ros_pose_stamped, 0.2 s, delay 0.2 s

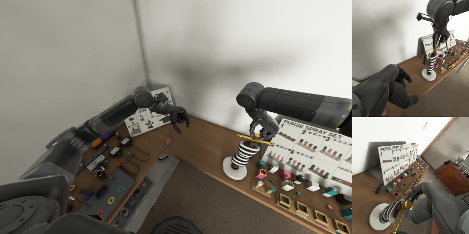R 496 -242 1086, 1 0 -100, -6 -100 0, 20, tips 14 28 124, 24 63 126, 6 63 125, -10 42 56, -22 42 51. L 434 84 1106, -28 -47 -84, -86 52 0, 23, tips 15 -21 125, 15 -73 126, 6 -43 74, -10 -40 66, -21 -39 60. Base. Head 15 42. Camera 73 22 1496, 72 20 -66, 26 -97 0
right_pose: {position: {x: 0.4958, y: -0.2417, z: 1.0863}, orientation: {x: 1.000, y: -0.028, z: 0.004, w: 0.002}}
right_gripper: {position: 0.0202}
right_thumb: {thumb_x: 0.0142, thumb_y: 0.0278, thumb_z: 0.1241}
right_index: {index_x: 0.0244, index_y: 0.0633, index_z: 0.1257}
right_middle: {middle_x: 0.0056, middle_y: 0.0627, middle_z: 0.1253}
right_ring: {ring_x: -0.0099, ring_y: 0.0425, ring_z: 0.0560}
right_little: {little_x: -0.0220, little_y: 0.0422, little_z: 0.0508}
left_pose: {position: {x: 0.4341, y: 0.0838, z: 1.1065}, orientation: {x: 0.471, y: -0.835, z: 0.140, w: 0.247}}
left_gripper: {position: 0.0226}
left_thumb: {thumb_x: 0.0153, thumb_y: -0.0206, thumb_z: 0.1248}
left_index: {index_x: 0.0150, index_y: -0.0730, index_z: 0.1256}
left_middle: {middle_x: 0.0064, middle_y: -0.0433, middle_z: 0.0742}
left_ring: {ring_x: -0.0100, ring_y: -0.0403, ring_z: 0.0660}
left_little: {little_x: -0.0210, little_y: -0.0388, little_z: 0.0596}
base: {forward: 0.0000, left: 0.0000, turn_left: 0.000}
head: {pan: 0.264, tilt: 0.724}

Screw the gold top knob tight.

right_pose: {position: {x: 0.4966, y: -0.2411, z: 1.0840}, orientation: {x: 0.994, y: 0.113, z: 0.000, w: 0.001}}
right_gripper: {position: 0.0264}
right_thumb: {thumb_x: 0.0139, thumb_y: 0.0250, thumb_z: 0.1243}
right_index: {index_x: 0.0251, index_y: 0.0670, index_z: 0.1258}
right_middle: {middle_x: 0.0055, middle_y: 0.0654, middle_z: 0.1256}
right_ring: {ring_x: -0.0100, ring_y: 0.0413, ring_z: 0.0560}
right_little: {little_x: -0.0217, little_y: 0.0422, little_z: 0.0507}
left_pose: {position: {x: 0.4345, y: 0.0837, z: 1.1062}, orientation: {x: 0.471, y: -0.835, z: 0.140, w: 0.247}}
left_thumb: {thumb_x: 0.0154, thumb_y: -0.0201, thumb_z: 0.1248}
left_index: {index_x: 0.0150, index_y: -0.0724, index_z: 0.1256}
left_middle: {middle_x: 0.0064, middle_y: -0.0434, middle_z: 0.0745}
left_ring: {ring_x: -0.0100, ring_y: -0.0402, ring_z: 0.0656}
left_little: {little_x: -0.0207, little_y: -0.0387, little_z: 0.0597}
base: {forward: 0.0001, left: 0.0000, turn_left: 0.000}
head: {pan: 0.266, tilt: 0.724}
